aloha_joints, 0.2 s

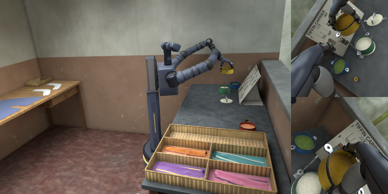R joints 108 -5 -88 62 67 -79 63, 634 126 1023, 10 -1 -99, 99 10 10, 96, tips 16 -7 124, 21 108 122, 4 109 125, -13 108 122, -28 105 101. L joints 112 55 -86 68 117 -86 -36, 584 337 1072, -1 -1 -100, -57 82 0, 96, tips 15 28 114, 21 -121 114, 4 -122 115, -13 -122 111, -29 -118 91. Torso joints 557. Base. Camera -105 -2141 1630, -4 94 -34, 100 1 -8
[1.953, 0.958, -1.505, 1.190, 2.050, -1.495, -0.629, 1.00, 0.015, 0.028, 0.114, 0.021, -0.121, 0.114, 0.004, -0.122, 0.115, -0.013, -0.122, 0.111, -0.029, -0.118, 0.091, 1.878, -0.090, -1.538, 1.078, 1.171, -1.383, 1.103, 1.00, 0.016, -0.007, 0.124, 0.021, 0.108, 0.122, 0.004, 0.109, 0.125, -0.013, 0.108, 0.122, -0.028, 0.105, 0.101, 0.557, 0.000, 0.000, 0.000]

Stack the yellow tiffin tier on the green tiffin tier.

[1.954, 0.959, -1.504, 1.192, 2.051, -1.496, -0.629, 1.00, 0.015, 0.028, 0.114, 0.021, -0.122, 0.114, 0.004, -0.122, 0.115, -0.013, -0.123, 0.111, -0.029, -0.118, 0.091, 1.862, -0.085, -1.553, 1.103, 1.157, -1.372, 1.128, 0.89, 0.011, 0.011, 0.125, 0.018, 0.098, 0.125, 0.006, 0.091, 0.127, -0.010, 0.092, 0.125, -0.028, 0.105, 0.101, 0.557, 0.000, 0.000, 0.000]
